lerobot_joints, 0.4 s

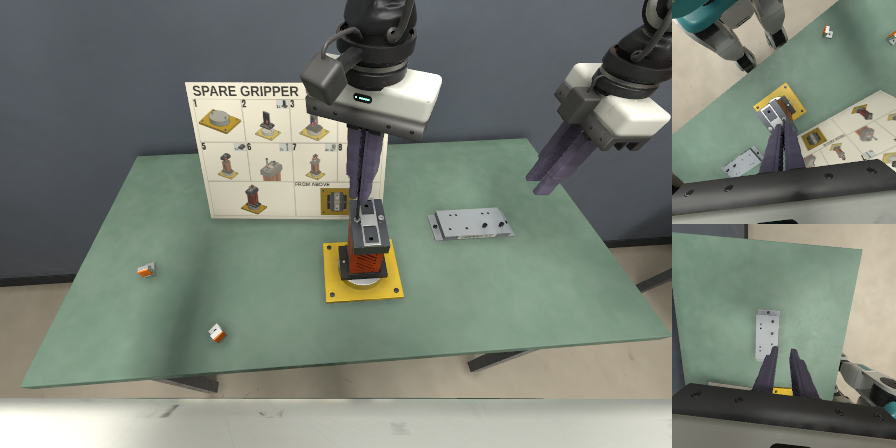R joints 100 60 -95 93 -85 94 -57, 482 -351 1011, 0 0 -100, -100 0 0, 22. L joints 120 4 -109 87 -58 77 50, 419 -35 1058, 0 0 -100, 40 92 0, 4. Torso joints 399. Base. Head 0 54. Camera 143 0 1358, 58 0 -81, 0 -100 0
{"right_j1.pos": 99.6, "right_j2.pos": 59.7, "right_j3.pos": -94.7, "right_j4.pos": 93.3, "right_j5.pos": -85.0, "right_j6.pos": 93.5, "right_j7.pos": -56.5, "right_grip.pos": 17, "left_j1.pos": 120.1, "left_j2.pos": 4.0, "left_j3.pos": -109.1, "left_j4.pos": 86.8, "left_j5.pos": -58.0, "left_j6.pos": 77.2, "left_j7.pos": 50.4, "left_grip.pos": 3, "t1.pos": 398.9, "forward.pos": 0.0, "left.pos": 0.0, "turn_left.pos": 0.0, "pan.pos": 0.1, "tilt.pos": 54.4}

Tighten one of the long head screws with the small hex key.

{"right_j1.pos": 99.6, "right_j2.pos": 59.7, "right_j3.pos": -94.7, "right_j4.pos": 93.3, "right_j5.pos": -85.0, "right_j6.pos": 93.5, "right_j7.pos": -56.6, "right_grip.pos": 17, "left_j1.pos": 126.5, "left_j2.pos": 1.9, "left_j3.pos": -117.0, "left_j4.pos": 87.7, "left_j5.pos": -49.8, "left_j6.pos": 70.9, "left_j7.pos": 95.2, "left_grip.pos": 0, "t1.pos": 399.0, "forward.pos": 0.1, "left.pos": 0.1, "turn_left.pos": 0.0, "pan.pos": 0.1, "tilt.pos": 54.3}
